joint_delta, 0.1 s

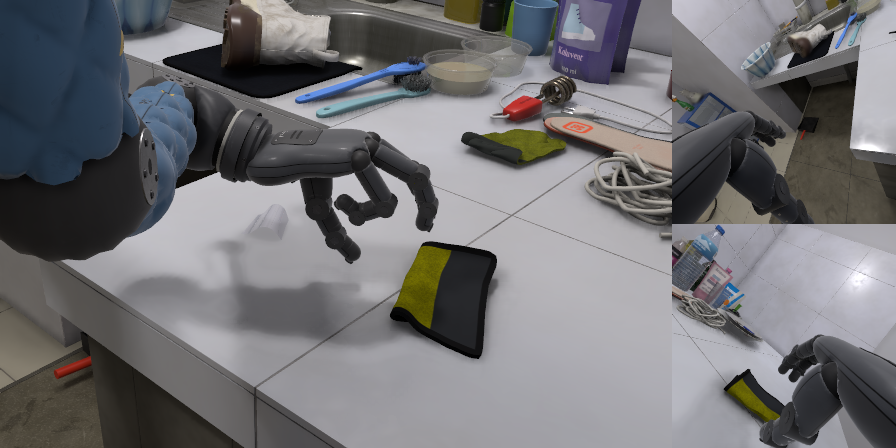R joints 7 4 2 74 -68 -100 104, 338 -482 63, -17 -58 -80, -22 -76 61, 64, tips 17 2 123, 27 83 125, 6 83 125, -13 40 67. L joints 16 -4 -56 111 -21 -100 49, 361 -41 186, 0 0 -100, -100 0 0, 96, tips 17 13 122, 29 -106 123, 6 -107 125, -18 -107 121. Torso joints 506. Camera -282 -376 409, 87 -8 -48, -7 -100 4

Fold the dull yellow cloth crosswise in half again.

R447511536675589528368493t500507501i500500500m500500500r500500499
